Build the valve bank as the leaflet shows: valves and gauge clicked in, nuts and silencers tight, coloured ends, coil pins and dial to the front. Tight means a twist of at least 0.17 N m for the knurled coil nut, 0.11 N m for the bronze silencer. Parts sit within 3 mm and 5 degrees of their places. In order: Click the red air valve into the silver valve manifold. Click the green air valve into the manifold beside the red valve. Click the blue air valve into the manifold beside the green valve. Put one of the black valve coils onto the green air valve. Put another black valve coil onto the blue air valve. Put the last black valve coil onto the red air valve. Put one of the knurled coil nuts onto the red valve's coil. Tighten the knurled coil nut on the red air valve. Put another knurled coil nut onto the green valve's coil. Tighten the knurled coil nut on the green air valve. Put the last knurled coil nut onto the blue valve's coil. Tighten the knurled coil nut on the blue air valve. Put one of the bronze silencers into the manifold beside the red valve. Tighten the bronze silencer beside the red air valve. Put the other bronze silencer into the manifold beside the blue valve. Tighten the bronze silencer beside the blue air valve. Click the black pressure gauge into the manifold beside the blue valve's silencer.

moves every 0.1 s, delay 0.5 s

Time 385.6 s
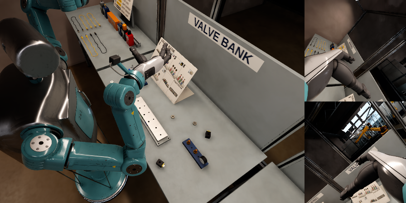C552 R498588379486503599599500514096t515488623i521606624m504606625e485657306 L443583490591512540541490409096t515512623i522395624m504394625e350596479

hold
R500492500498499499500 L509505496495505503500
R501487498495497498500 L518511492490511506500i501501501
R505500492492494496500 L521512490488513506500t500499500m500501500
R508517486488492495500 L520512488487514505500t500498501m500502500
R509528483486491494500 L519510484487514505500t500495501i500503501
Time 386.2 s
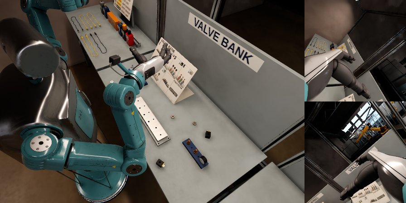C552 R498588379486503599599500514096t515488623i521606624m504606625e485657306 L443582490591512540541490409096t515512623i523394624m506394625e350596479

R508531483486491492500 L517508483487514505500t500499501i499500500m500502500
R508532484486491492500 L516507483487513504500i500499500
R508532484486491491500 L515506482487513503500t500501500i500499500m500502500
R508533484486491490500 L514504480486514502500
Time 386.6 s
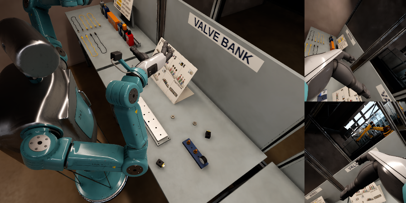C552 R500589376479516596598497522096t515488623i521606624m504606625e486653302 L451588485595524521526477406096t515511623i524397625m506395625e353597480

R508533484486492490500 L513502479486514502500t500499501i500501500
R508534485486492490500 L512500479486513501500
R507534485487492489500 L511498479486513500500t500498501m500502500
R507534485487492488500 L510496478485512499500t500496501
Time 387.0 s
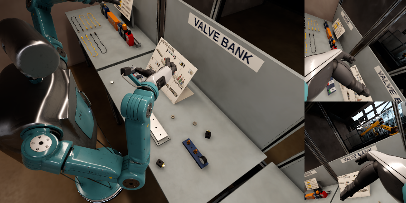C552 R503604369470538587593491536096t515488623i521606624m504606625e484656293 L459591477595531496510460409096t515509624i524397625m506397625e356596481

R507535485487492488500 L508494478485512499500t500489503i500499500m500505501
R507535484488492487500 L507492479485512499500t500499500i500498499m500501500
R506536484489493487500 L507490480485511498500t500494501m500504500
R506536485489493486500e488513488 L507488481484511497500t500504499i500496499m501500500
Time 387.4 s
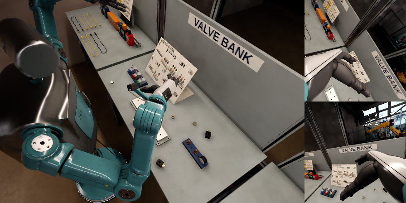C552 R506619362468559574586485549096t515488623i521606624m504606625e482659285 L464591467591529471493442419093t515508624i523402627m506398625e359596483

R506536484489493485500 L506486481484510496500t500502499i501497499
R506537484490493485500 L505485483484509496500
R506537483491494485500 L504483484484509496500t500500499m500501500
R506538483492494485500 L504481486483509496500t500498501
